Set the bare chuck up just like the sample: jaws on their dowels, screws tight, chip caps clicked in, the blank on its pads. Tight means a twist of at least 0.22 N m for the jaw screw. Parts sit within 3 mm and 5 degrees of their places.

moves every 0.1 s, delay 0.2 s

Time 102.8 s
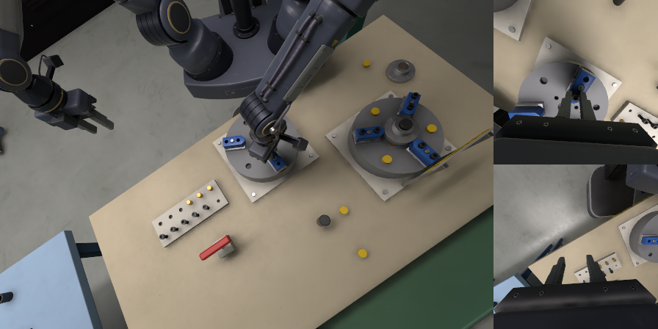C571 R382621316500600501599499514041e399526383 L490661306500600500430500429015e540551336

L499500502500562501500
L499500502500563501500
L500499502500558500510
L500499502500539500509
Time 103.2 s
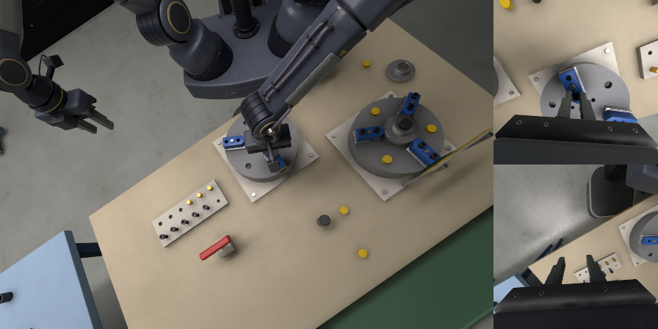C571 R382621316500600501599499514041e399526383 L490661306500600500400500500015e545555333

L500499502501518500500
hold
hold
hold
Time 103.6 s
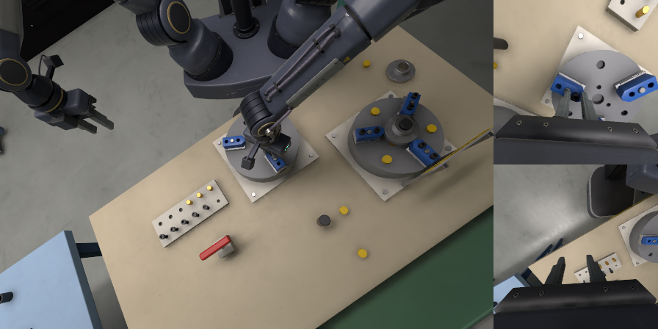C571 R381621316500600501599499514041e399526383 L489661306500600500417500555024e549559332

hold
hold
L501500501500475500500
L501500501500451500500
L501499501499439500500
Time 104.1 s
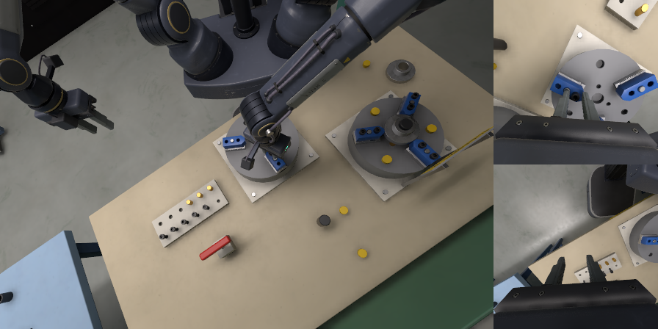C571 R382621316500600501599499514041e399526383 L489662306500600501410500544024e548558332

L500499501499438500500
L500499501500437500500
L501499501500438500500
L501499501500438500500
